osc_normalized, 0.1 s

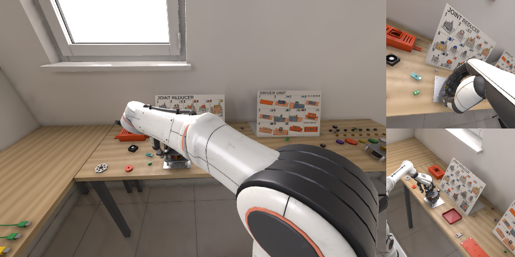R 552 263 112, 1 1 -100, 90 -43 1, 34, tips 20 39 176, 33 95 178, 9 95 176, -14 57 88, -31 57 78. Base. Camera 29 154 586, 83 -4 -56, -5 -100 0

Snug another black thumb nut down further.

[-0.005, 0.002, -0.004, -0.003, 0.011, 0.113, 0.43, 0.000, 0.000, 0.000, 0.000, 0.000, 0.000, 0.000, 0.000, 0.000, 0.001, -0.002, 0.009, -0.001, 0.004, 0.008, 0.000, 0.000, 0.000]
